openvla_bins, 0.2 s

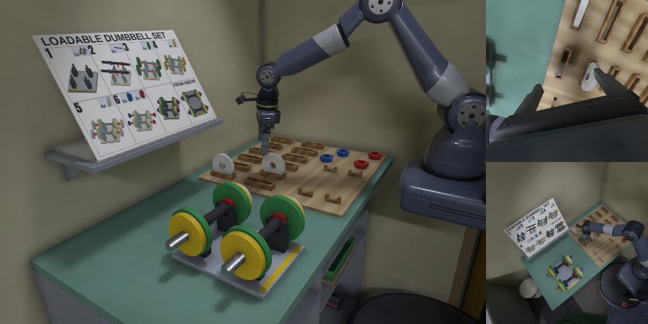R 64 -58 1107, -7 90 43, -4 -43 90, 103. Base. Camera 517, -3 -93 -37

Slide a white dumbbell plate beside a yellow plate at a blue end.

116 127 136 133 103 117 238 128 128 128
